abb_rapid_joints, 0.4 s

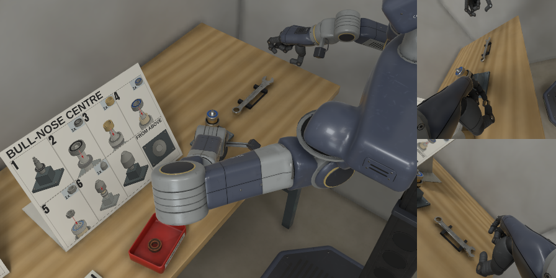R joints 89 57 -92 134 35 -66 29, 427 -239 153, 28 -2 -96, 95 18 27, 28, tips 16 17 107, 16 77 107, 6 43 74, -10 40 66, -21 39 60. L joints 58 97 -122 117 79 -21 3, 387 133 54, 0 0 -100, -53 85 0, 5, tips 19 -33 107, 18 -60 108, 7 -45 63, -10 -42 56, -22 -42 51. Torso joints 630. Base. Camera -100 815 1077, 41 -53 -75, -79 -61 0
T_ROB_R: MoveAbsJ [89.2,56.7,-91.8,133.8,34.9,-66.5,29.4], vmax, fine, tool0;
T_ROB_R: g_MoveTo 28.1;
T_ROB_R: Set_thumb [16.1,17.0,106.7];
T_ROB_R: Set_index [16.1,77.0,107.3];
T_ROB_R: Set_middle [6.2,43.4,74.2];
T_ROB_R: Set_ring [-10.0,40.1,66.1];
T_ROB_R: Set_little [-21.5,39.5,59.7];
T_ROB_L: MoveAbsJ [57.6,96.6,-122.0,116.6,78.8,-21.3,3.2], vmax, fine, tool0;
T_ROB_L: g_MoveTo 4.8;
T_ROB_L: Set_thumb [19.3,-32.7,106.8];
T_ROB_L: Set_index [18.2,-60.0,108.0];
T_ROB_L: Set_middle [6.6,-45.0,62.6];
T_ROB_L: Set_ring [-10.0,-42.0,56.3];
T_ROB_L: Set_little [-21.8,-41.7,50.7];
Set_torso [629.7];
Set_base [0.0,0.0,0.0];

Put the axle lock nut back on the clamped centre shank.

T_ROB_R: MoveAbsJ [89.1,56.8,-91.5,133.9,35.1,-66.6,29.5], vmax, fine, tool0;
T_ROB_R: g_MoveTo 28.0;
T_ROB_R: Set_index [16.1,77.1,107.3];
T_ROB_R: Set_middle [6.2,43.4,74.3];
T_ROB_R: Set_ring [-10.0,40.1,66.0];
T_ROB_R: Set_little [-21.2,39.3,59.2];
T_ROB_L: MoveAbsJ [51.2,99.3,-106.5,113.3,85.8,-34.4,10.1], vmax, fine, tool0;
T_ROB_L: g_MoveTo 0.0;
T_ROB_L: Set_thumb [20.6,-55.6,91.6];
T_ROB_L: Set_index [23.1,-38.0,92.0];
T_ROB_L: Set_middle [6.6,-44.5,62.9];
T_ROB_L: Set_ring [-10.1,-42.1,56.3];
T_ROB_L: Set_little [-21.4,-41.7,50.5];
Set_torso [628.8];
Set_base [0.0,0.1,0.0];
